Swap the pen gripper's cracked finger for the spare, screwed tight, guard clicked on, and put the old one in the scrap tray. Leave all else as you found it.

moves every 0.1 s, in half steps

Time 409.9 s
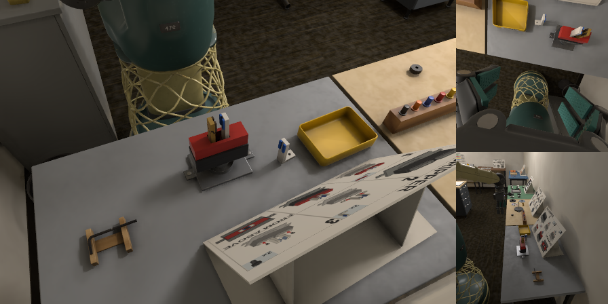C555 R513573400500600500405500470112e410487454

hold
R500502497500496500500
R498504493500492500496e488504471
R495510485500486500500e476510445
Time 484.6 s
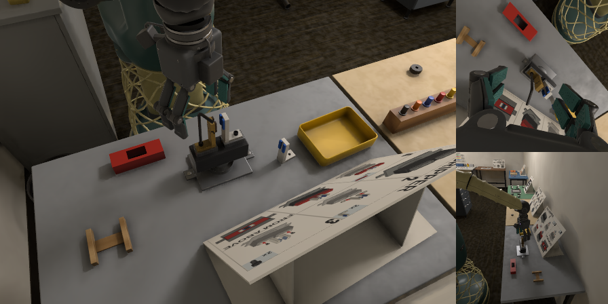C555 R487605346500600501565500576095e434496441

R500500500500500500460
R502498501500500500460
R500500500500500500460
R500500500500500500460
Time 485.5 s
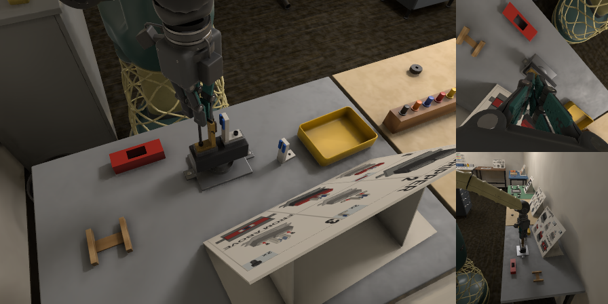C555 R487605346500600501565499576004e434496441

R500500500500486500500
R500500500500472500500
R500500500500456500500
R500500500500442500500e452496467
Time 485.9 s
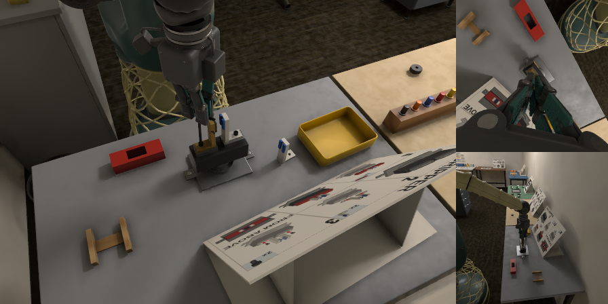C555 R487605346500600500549500587004e430495439

R500500500500426500500
R500500500501414498500e428502449
R500500500501408498500
R500500500501406498500e425512444
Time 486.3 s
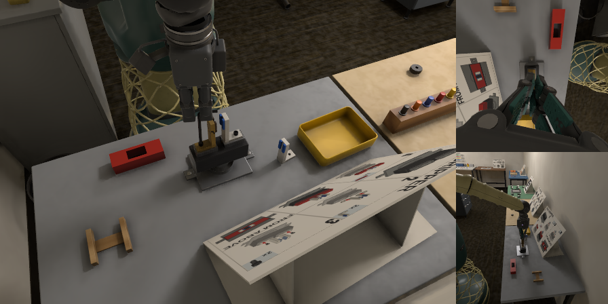C555 R487605346499600500489500599004e416496429

R502500501501406498500
R500500500500408497500e429520442
R500500500500408497500
R500500500501408498500e434528441
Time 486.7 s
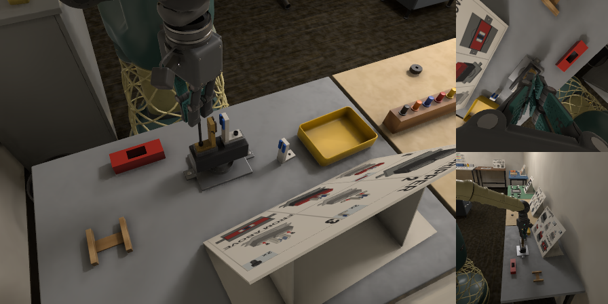C555 R487605347499600499428500569004e402500417

R502500501503406500500
R502500501503406500500e443536441
R502500501501408498500
R502500501501408498500e450540444
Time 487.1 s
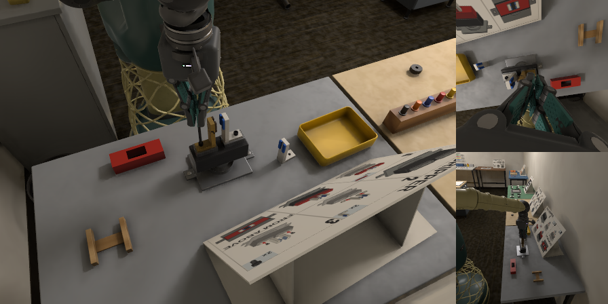C555 R486605347500600499400499497004e390506406

R502500501503406500500
R500502500503406500500
R500502500501408498500e462546452
R500502503500408500500
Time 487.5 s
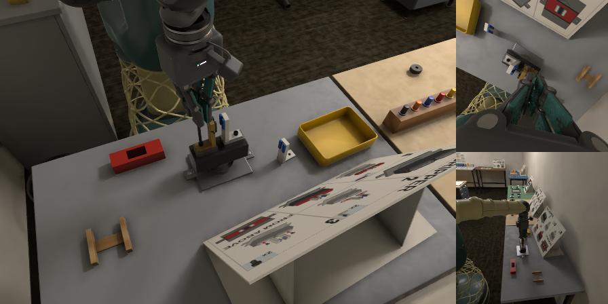C555 R486604346500600500420500440004e381516395

R502502501500406500500e471544457
R502502501502406501500
R500502500502408501500e475546458
R499502502500408500500
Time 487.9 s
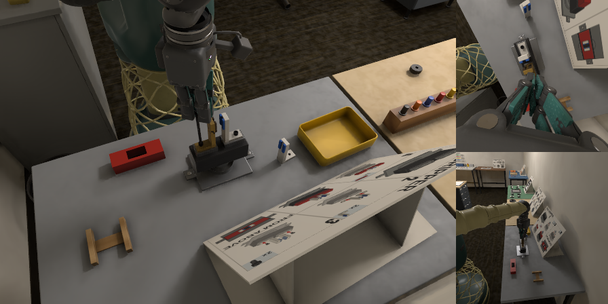C555 R487604346500600500486500401004e376525386

R500502503501406498500
R502502501500406500500e483544467
R502502501500406500500
R502502501501408498500e488544468
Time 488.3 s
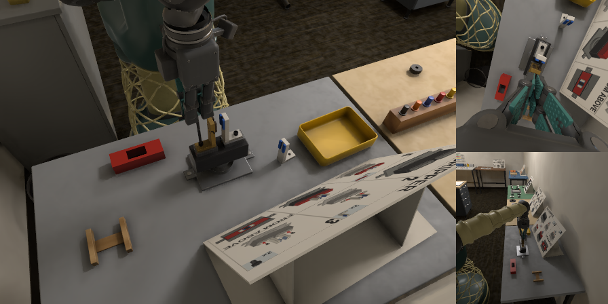C555 R487605346500600499546499411004e372534380

R502500501503408500500
R502500501502406501500e492540472
R502502501500406500500
R500502503501406498500e490540475
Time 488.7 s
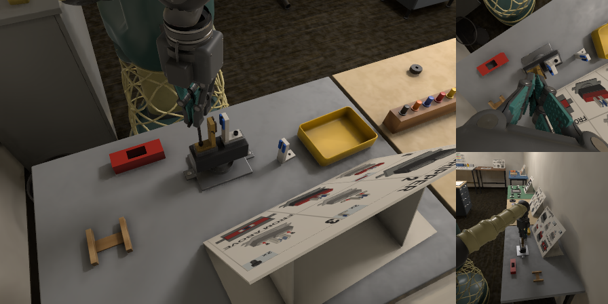C555 R487604346500600500595500470004e370542374

R502502501503406500500
R502502501502406501500e495538478
R502502501500408500500
R500502500500410500500e496536480
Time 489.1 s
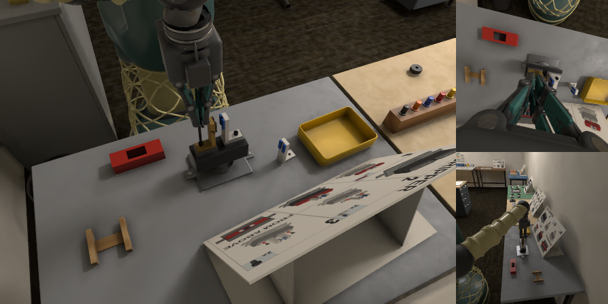C555 R487604346500600500592500539004e369549369

R500502500502420501500
R502502501502432501500
R502502501500450500500e501520490
R502502501500464500500
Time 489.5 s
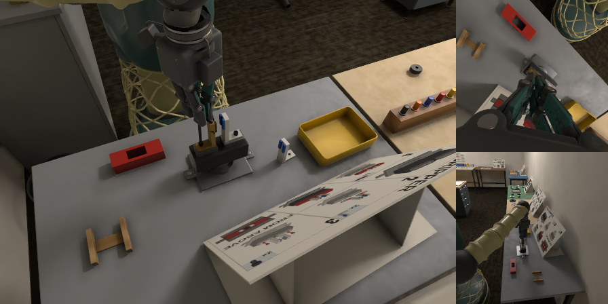C555 R487604346500600500568500573004e368555367

R502502501500480500500
R502502501500494500540
R502502501500500500540
R500500500500502500540
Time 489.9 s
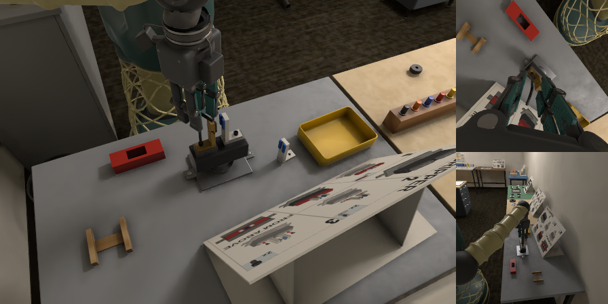C555 R487605346500600500561500579042e368556366

R502500501500502500540
R502498501500500500540
R502500501500500500535
hold
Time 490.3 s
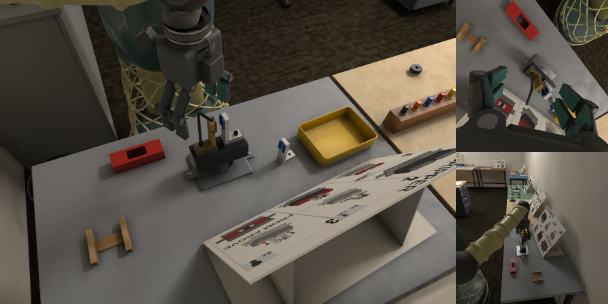C555 R487605346500600500562500579095e368556366

hold
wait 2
R500498500500514500500
R500498500500530500500
R500498503500546500500e502486507
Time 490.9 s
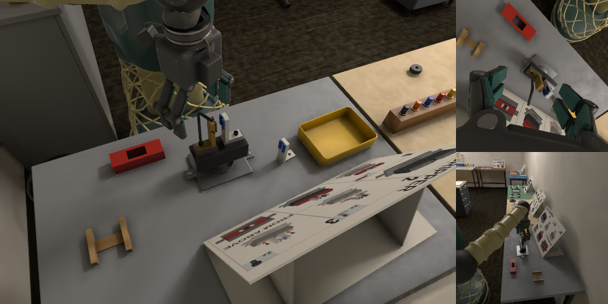C555 R487605346500600500570499572095e368554367

R500498503500560500500
R500498500500578500500e502474513
R500498500500592500500
R500500500500598500500e504464520
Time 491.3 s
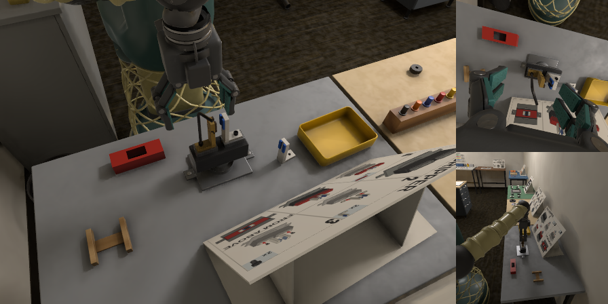C555 R487604346500600500597499523095e369549370

R500498500500598500500
R500498500500598500500e507464522
R502498501500598500500
R502500501500598500500e509462523
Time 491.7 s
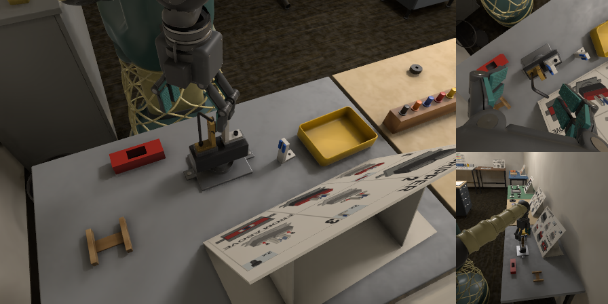C555 R487604346501600500591500459095e370541375

R502498501500598500500
R500500500500598500500e511462528
R500500500500598500500
R500498500500598500500e515460531
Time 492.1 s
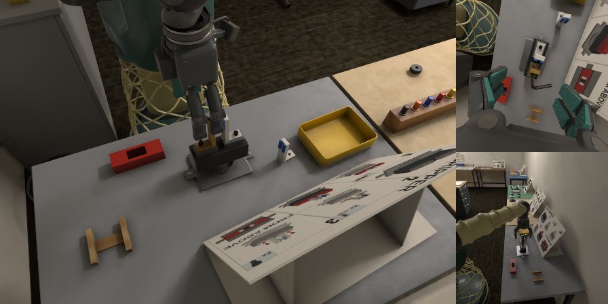C555 R487605346501600500540500408095e372532381

R502498501500598500500
R502500501500600500500e521456534
R502498501500598500500
R499498502500598500500e524456539
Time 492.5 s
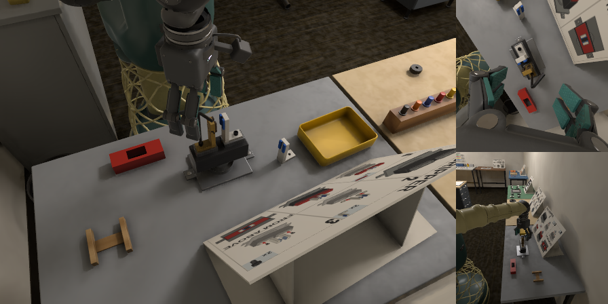C555 R487605346501600500458500409095e377522388

R499498502499598502500
R500500500500598500500e532458543
R502498501500598500500
R500500500500598500500e538458545
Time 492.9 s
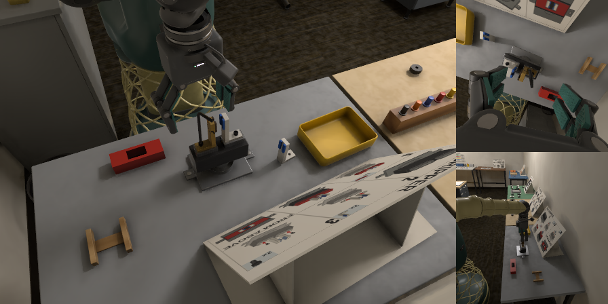C555 R487605347500600500408500461095e384513398

R500498500500598500500
R500500500500598500500e545462552
R500498500499598502500
R502498501500598500500e553466555
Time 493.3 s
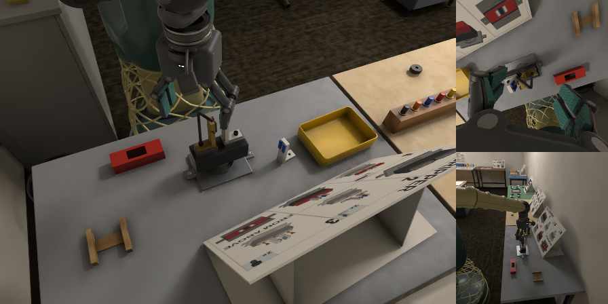C555 R486605346500600500406500534095e394504410

R502498501500598500500
R500500500500598500500e560472556
R500500500499598502500
R500500503500598500500e567478557
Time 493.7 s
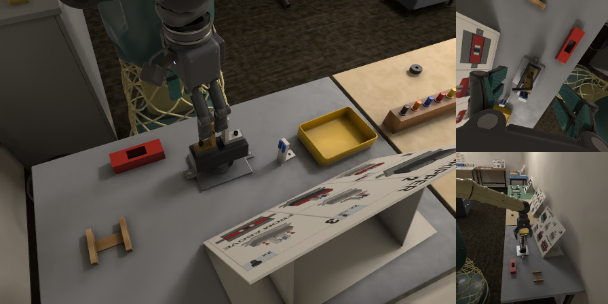C555 R487605346500600500454500589095e407498422

R502498501500598500500
R500500500500598500500e571488555
R500500500499596502500
R500500500499584502500e565498547
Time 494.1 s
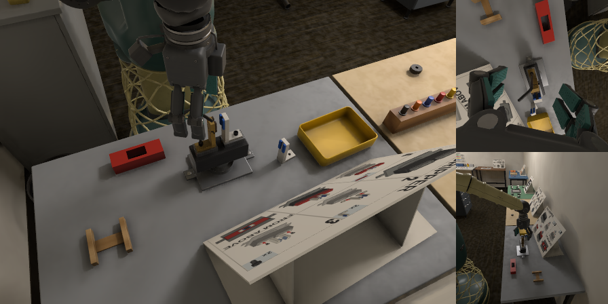C555 R487605347500600501518499598095e423495434

R502498501500568500500
R500500500500552500500
R500500500500536500500
R502500501500518500500
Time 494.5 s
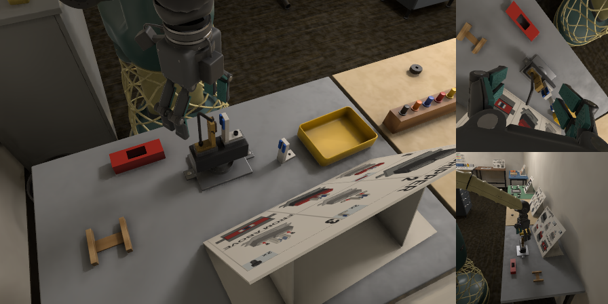C555 R487604346500600501563500578095e432495440

R499500502500506500500
hold
R500498500500500500460
R500498500500498500460
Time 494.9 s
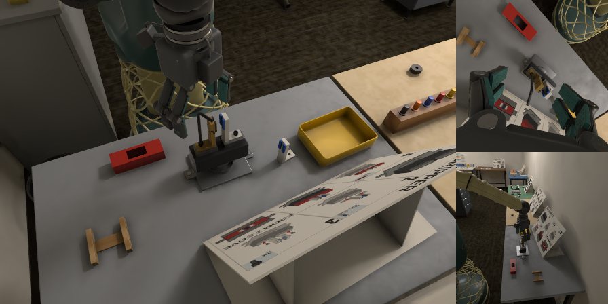C555 R487604347500600501565499576092e433495441

R500500500500498500460
R500500500500500500460
R500500500500500500460
R500500500500500500460
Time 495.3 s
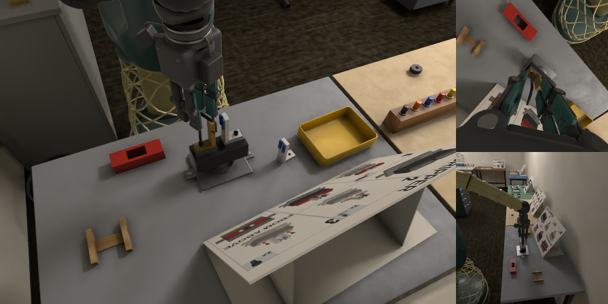C555 R487604346500600501565499576015e433495441

hold
hold
hold
hold
R502500501499488502500
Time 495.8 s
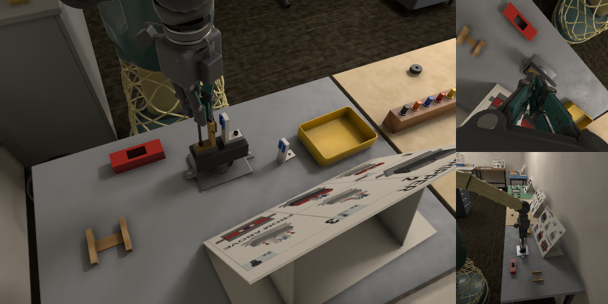C555 R487604346500600501564500577004e433495441

R502500501499472502500
R500500500500456500500e460496473
R500500500501442498500
R498500499501426498500
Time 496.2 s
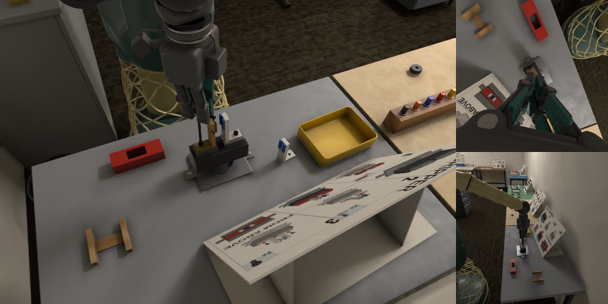C555 R487604346499600500532500595004e426495436

R500500500500412500500e428504449
R502500501500408500500
R500500500501408498500
R500500500501408498500e426518442
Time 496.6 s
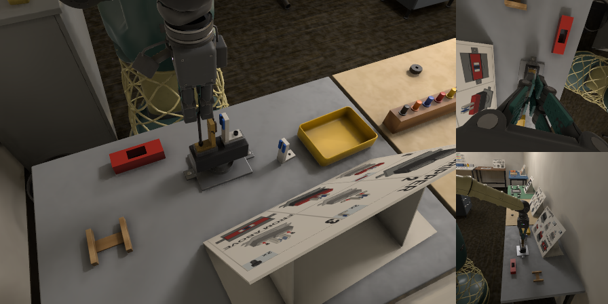C555 R487604347499600500464500593004e412496426

R500500500501406498500
R500500500501406498500
R502500501501408498500e436528440
R502500501501408498500
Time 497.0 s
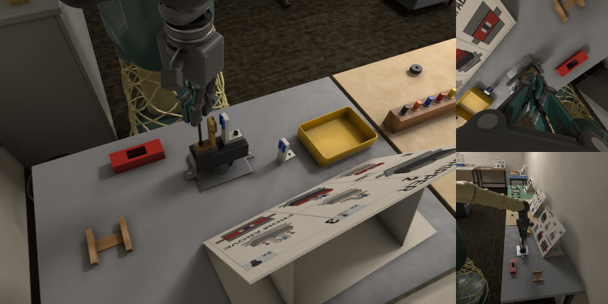C555 R487604347499600499412500548004e398501414

R500500500503408500500
R500500500503406500500e449540443
R502500501503406500500
R500502503501408498500e456544447
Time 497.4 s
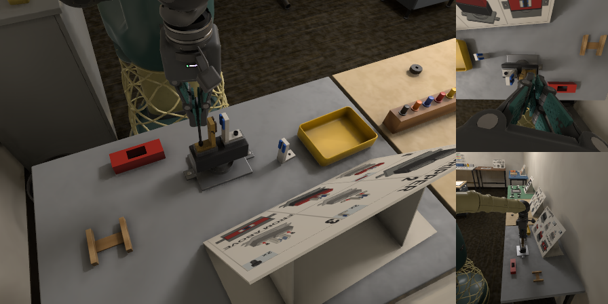C555 R487604346499600499401499488004e387509402

R500502503501408498500
R500502500502406501500e465546452
R500502500502406501500
R500502500500408500500
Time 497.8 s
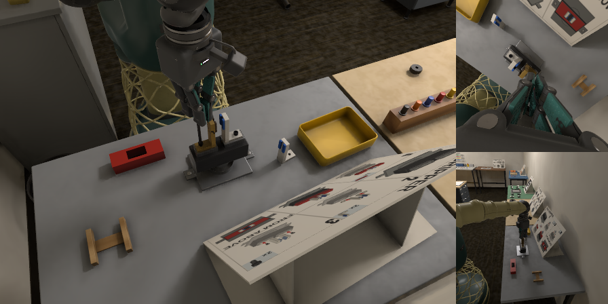C555 R486604346500600500438500421004e379519392

R502500501500408500500e474544460
R502500501500406500500
R500502500502406501500
R499502502500406500500e483544464
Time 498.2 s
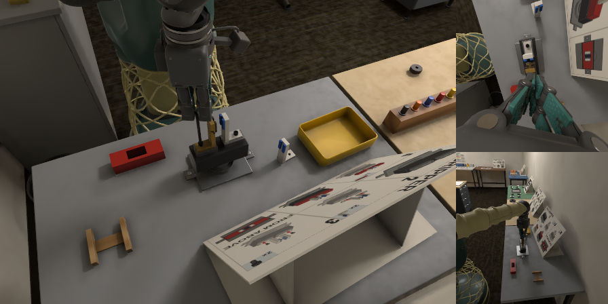C555 R486604346500600500504500400004e374527384

R502500501500408500500
R500500500500408500500e488542468
R502502501500406500500
R502502501500406500500e491540471
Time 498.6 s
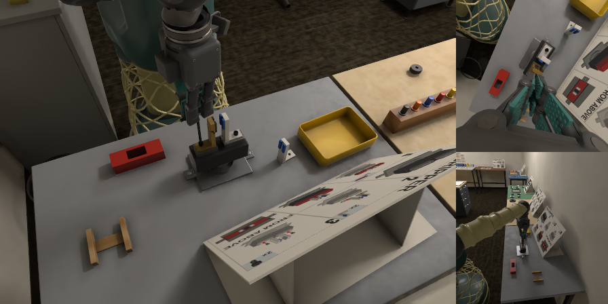C555 R487604346500600500568500426004e371536378

R500500500500408500500
R501502498500408500500e492540475
R502502501500406500500
R502500501502406501500e495538478
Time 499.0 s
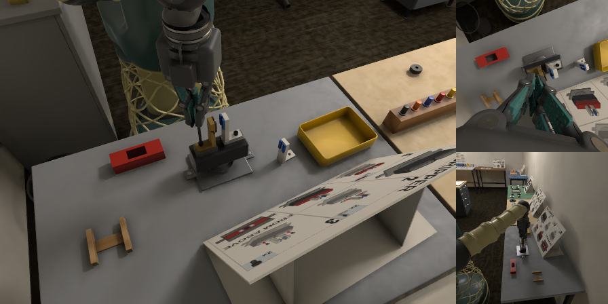C555 R487604346500600500598500479004e369545372

R502500501502406501500
R500502500500406500500e497536479
R500500500500410500500
R500500500500420500500
